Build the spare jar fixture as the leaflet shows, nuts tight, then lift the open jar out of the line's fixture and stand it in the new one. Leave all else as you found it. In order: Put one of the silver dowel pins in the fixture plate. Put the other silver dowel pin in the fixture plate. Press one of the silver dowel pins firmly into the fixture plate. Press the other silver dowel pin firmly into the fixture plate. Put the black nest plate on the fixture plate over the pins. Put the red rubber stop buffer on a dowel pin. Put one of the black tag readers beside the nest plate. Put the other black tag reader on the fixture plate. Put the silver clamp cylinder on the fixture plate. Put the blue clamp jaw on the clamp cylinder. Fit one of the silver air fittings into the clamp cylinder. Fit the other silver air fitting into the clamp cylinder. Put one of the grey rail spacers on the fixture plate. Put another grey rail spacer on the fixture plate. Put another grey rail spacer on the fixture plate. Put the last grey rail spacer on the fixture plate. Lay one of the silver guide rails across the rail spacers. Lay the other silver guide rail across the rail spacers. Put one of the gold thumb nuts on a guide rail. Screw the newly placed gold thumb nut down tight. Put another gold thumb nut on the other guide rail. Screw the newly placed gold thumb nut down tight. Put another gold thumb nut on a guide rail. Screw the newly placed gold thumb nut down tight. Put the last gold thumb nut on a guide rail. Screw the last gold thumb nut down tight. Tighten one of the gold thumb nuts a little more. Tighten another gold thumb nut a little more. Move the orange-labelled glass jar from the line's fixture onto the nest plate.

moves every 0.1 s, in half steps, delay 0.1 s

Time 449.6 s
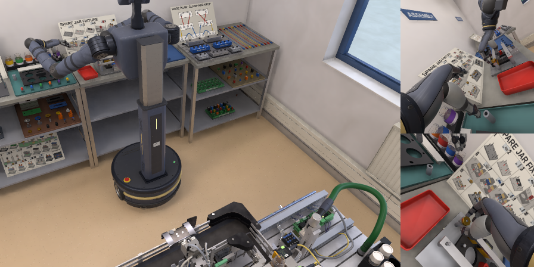C541 R340790775500600500423500564010t515532625i514571626m506543574r490540566l479539560e427717795 L287775760533586538444550434096t515512623i521394624m504394625r487393622l472396602e310760675

Rt500505500i501497500
R502500501t500501500i500498500
Rt500504498i501493498m500500499r500500499l500501499
Rt501509496i502487497m500500497r500500497l500500498
Rt501513495i502484496l501500497
Rt501512496m500500497r500500497l501500497
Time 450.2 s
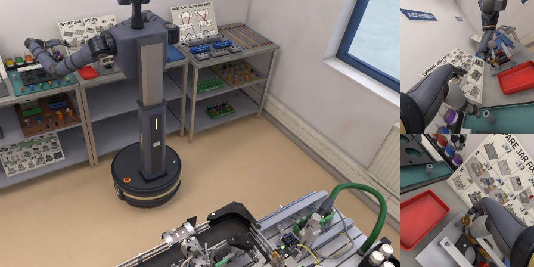C541 R340790775500600500423500564007t515534624i515569625m507543572r490540564l479539558e427717795 L287775760533586538444550434096t515512623i521394624m504394625r487393622l472396602e310760675

Ri502486497m500500497r500500497
Rm500500497r500500497l500500497
Rm500500497r500500497
hold
Rm500500497r500501497l500501498
hold
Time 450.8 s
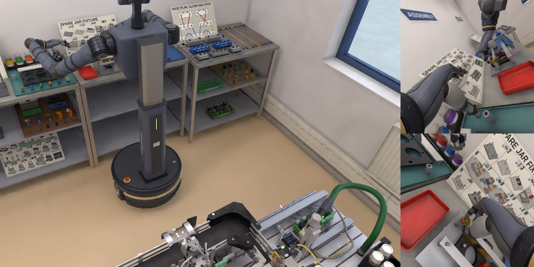C541 R340790775500600500423500564007t515534624i515569626m507543567r490540560l479539554e427717795 L287775760533586538444550434096t515512623i521394624m504394625r487393622l472396602e310760675

hold
Rm500501497r500501498l500501499
hold
hold
Rm500501499r499501499l500501499
